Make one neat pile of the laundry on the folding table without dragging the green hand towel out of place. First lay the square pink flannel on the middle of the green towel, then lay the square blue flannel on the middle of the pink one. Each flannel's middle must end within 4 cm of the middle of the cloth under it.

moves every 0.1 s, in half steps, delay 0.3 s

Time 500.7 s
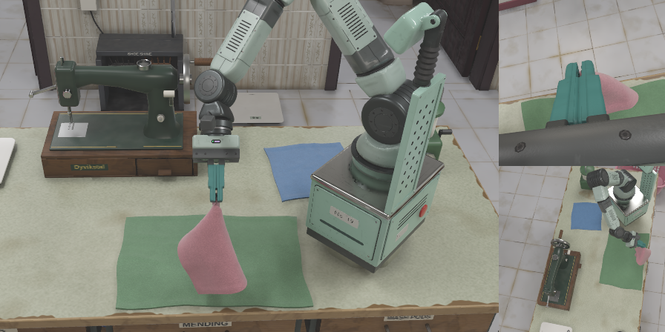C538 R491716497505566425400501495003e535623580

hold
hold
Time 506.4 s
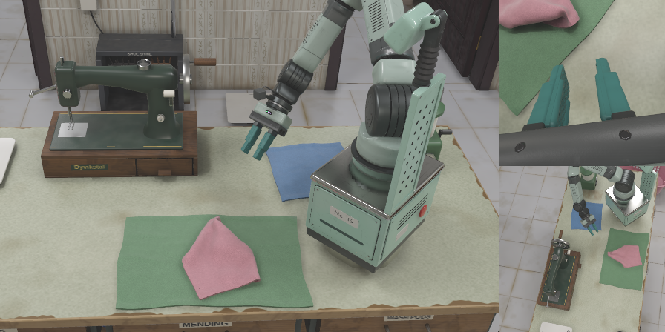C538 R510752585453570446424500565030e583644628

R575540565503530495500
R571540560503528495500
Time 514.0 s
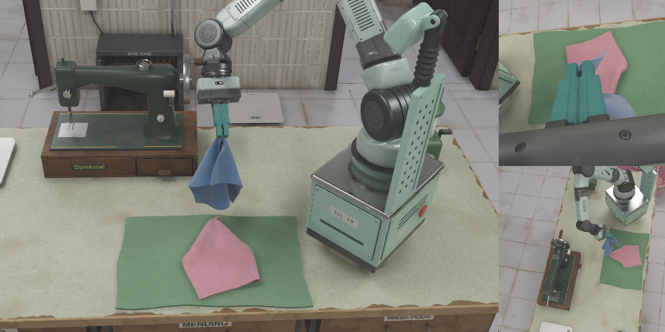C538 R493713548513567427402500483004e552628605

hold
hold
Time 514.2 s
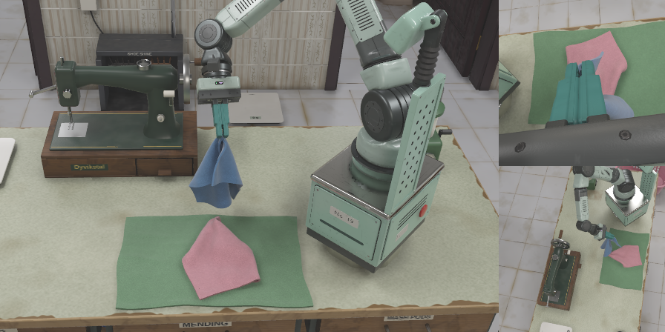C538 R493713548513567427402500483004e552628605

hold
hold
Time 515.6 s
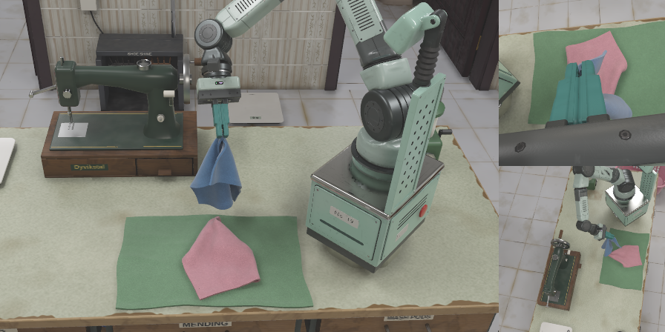C538 R493713548513567427402500483004e552628605

hold
hold
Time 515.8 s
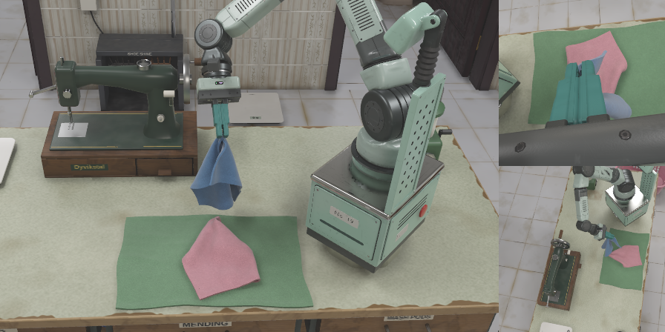C538 R493713548513567427402500483004e552628605

hold
hold
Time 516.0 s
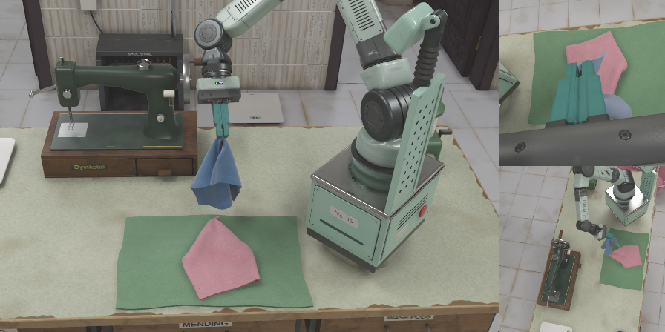C538 R493713548513567427402500483004e552628605

hold
hold
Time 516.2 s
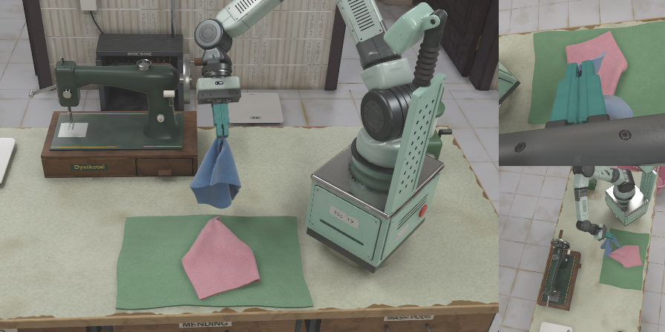C538 R493713548513567427402500483004e552628605

hold
hold
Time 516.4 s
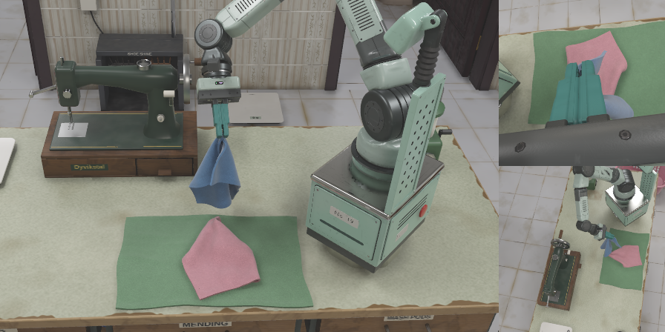C538 R493713548513567427402500483004e552628605

hold
hold
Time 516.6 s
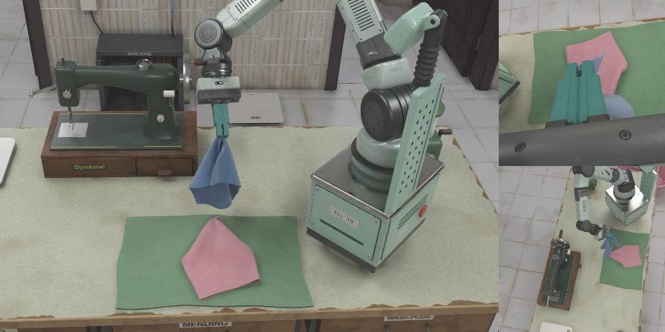C538 R493713548513567427402500483004e552628605

hold
hold
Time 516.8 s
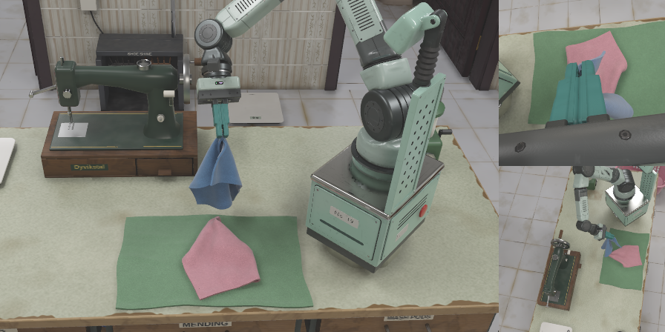C538 R493713548513567427402500483004e552628605

R500504500
R500522494
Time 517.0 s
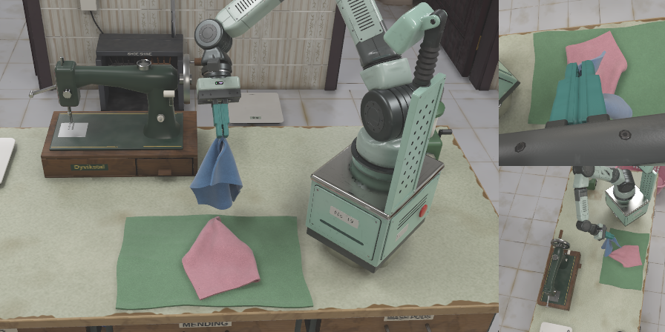C538 R493713548513567427402500483004e552628605

R500542484497500500500
R500556473
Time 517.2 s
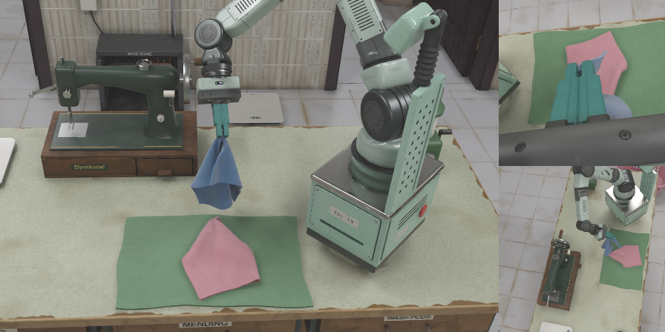C538 R493713548513567427402500483004e552628605

R502562466500502500500
R503562455500506500500
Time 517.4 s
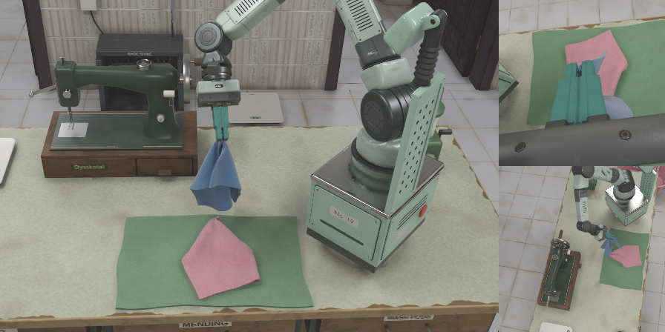C538 R493716547513567427402500483004e551629606

R502558448500508500500
R502554445500510500500
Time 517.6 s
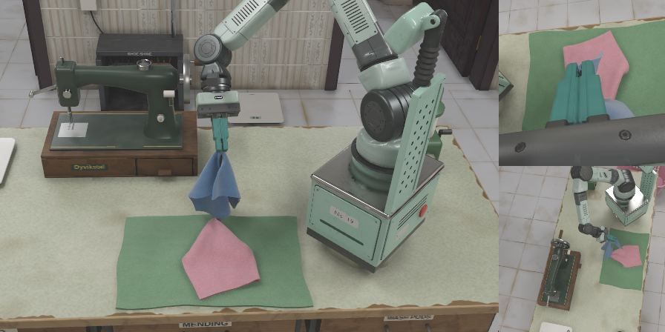C538 R493720545513566426402500483004e547632607

R503556442501510502500
R504554444501510502500
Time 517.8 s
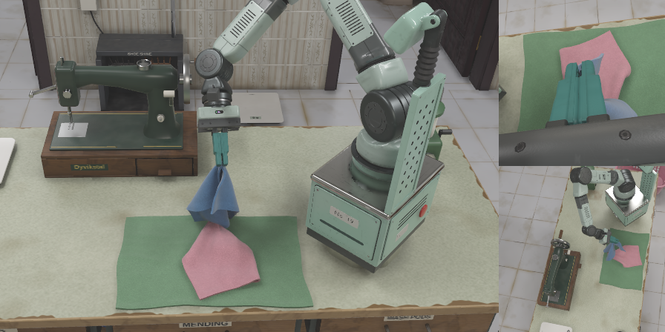C538 R493728539511566426401500485004e544635608

R504554444500510500500
R501552446500510500500
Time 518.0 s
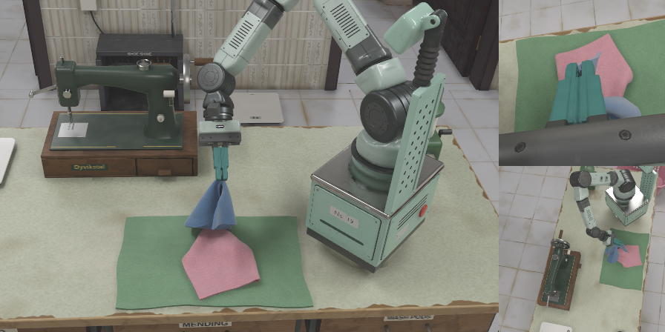C538 R493734533509566425401500489004e540638608

R502554445500510500500
R502554448500510500500
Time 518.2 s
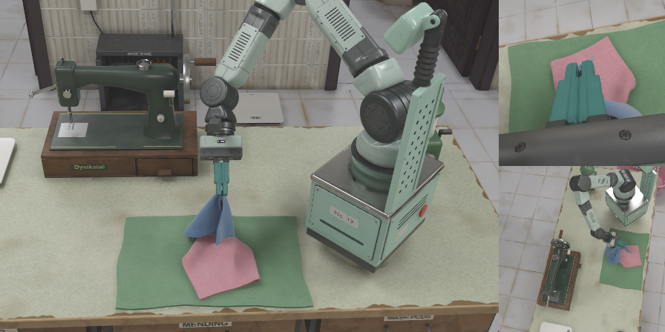C538 R494739528506566425400500491004e535642607

R503552449500510500500
R502552448500510500500
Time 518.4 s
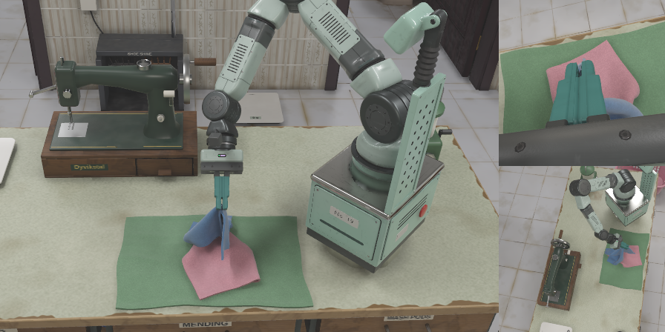C538 R494746521503566425400500496004e531647607

R502550451498510501500
R502552451498510501500
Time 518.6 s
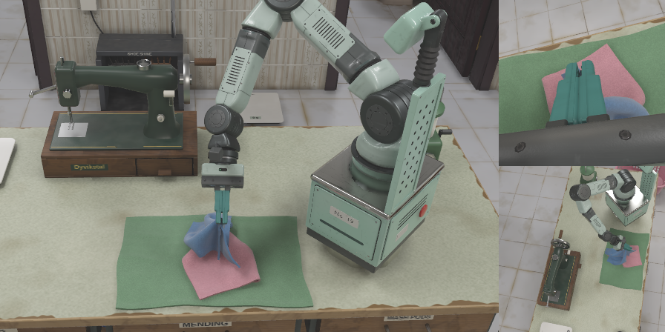C538 R494752515501566425400500499004e526652606

R500550452500510500500
R500550452500510500500
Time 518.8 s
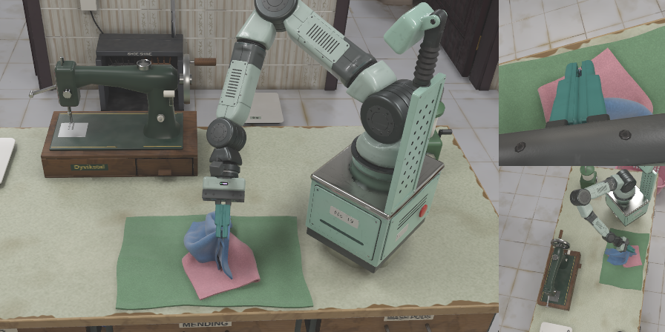C538 R494757510498566425400500503004e522658605

R502548456500510500500
R501540462500510500500
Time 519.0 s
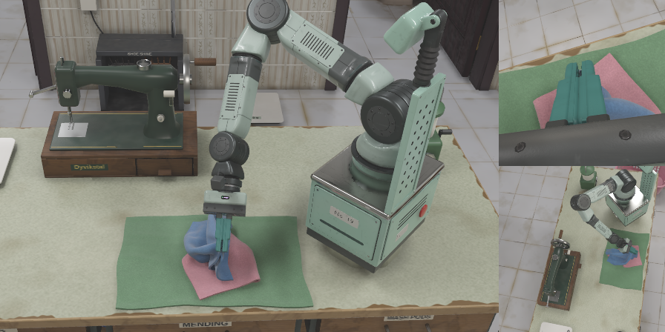C538 R495763505496566425400500506004e518666604

R501530470
R501514486500504500500
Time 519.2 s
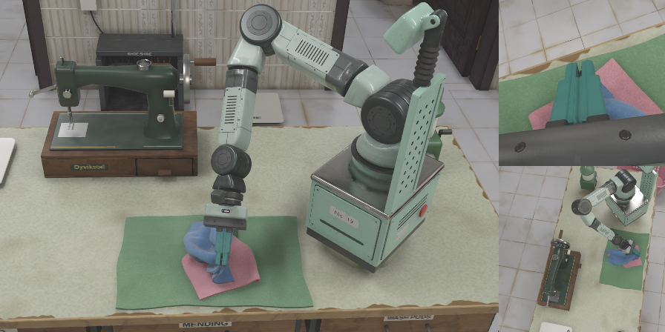C538 R495768499493566425400500509004e514673603

R502504496
hold
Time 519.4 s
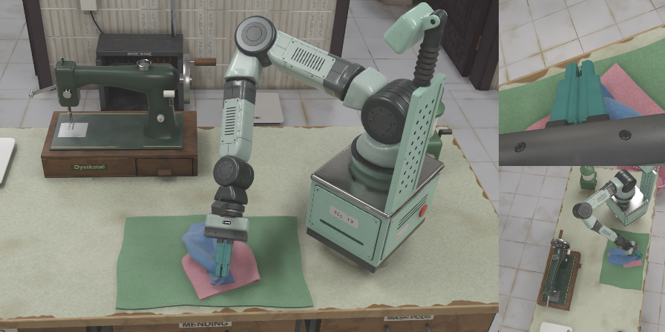C538 R495772496491566425401500512004e512680601

hold
R500500500
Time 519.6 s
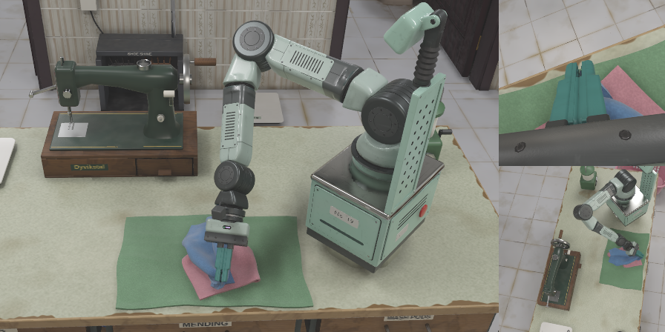C538 R495773495490566425401500513004e511683600

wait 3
R511488501
R525474502501502502500
R534472502
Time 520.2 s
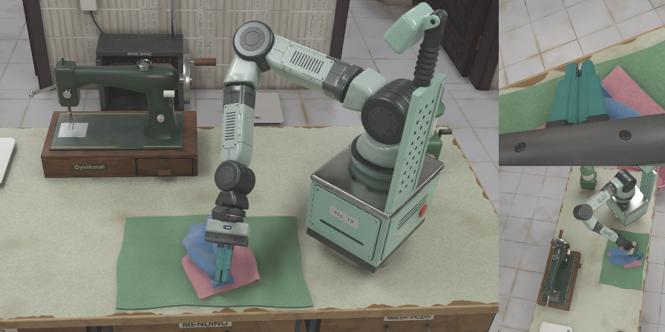C538 R495773494490566425401500513004e511683600

R537478503
R538496504
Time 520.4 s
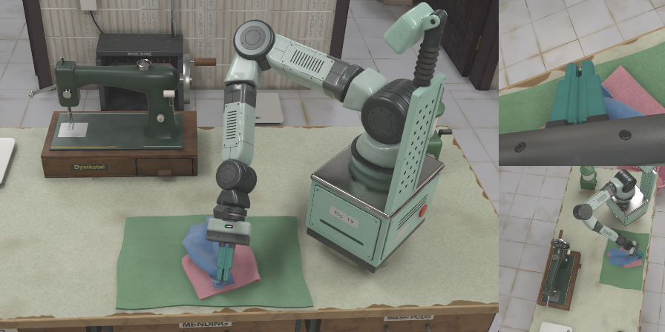C538 R497772495490566425401500513004e511682601

R537514503
R534526502
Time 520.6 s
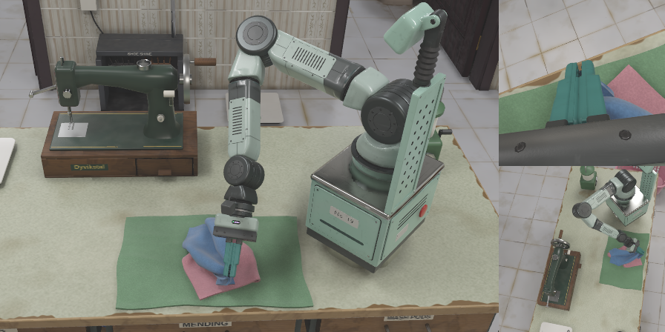C538 R500769495489566426401500514004e513680602

R528528502502500499500
R518518503e499514498
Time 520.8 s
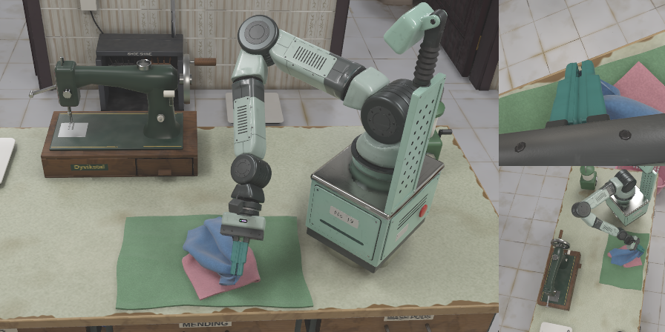C538 R503768495489566426401500514004e514681604

hold
hold
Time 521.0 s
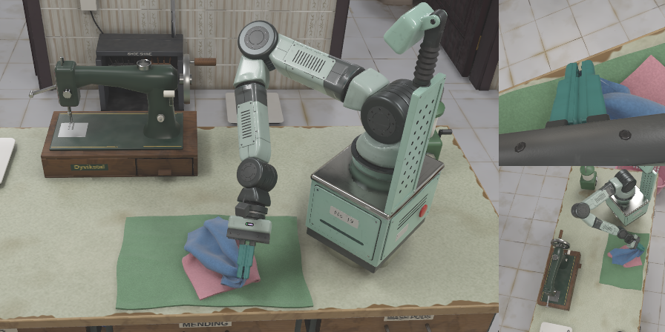C538 R508772496489566426401500514004e514685605

hold
hold
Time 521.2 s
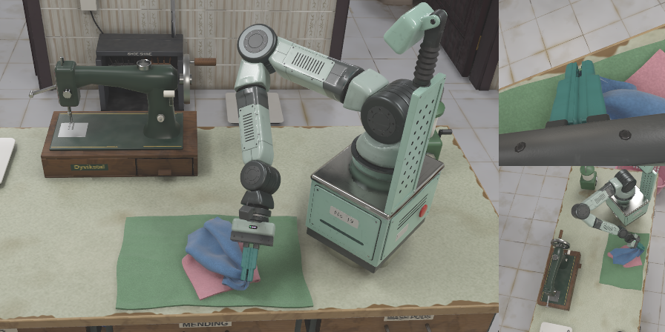C538 R509773496489567426401500514004e514687606

hold
R500500500500500500527
hold
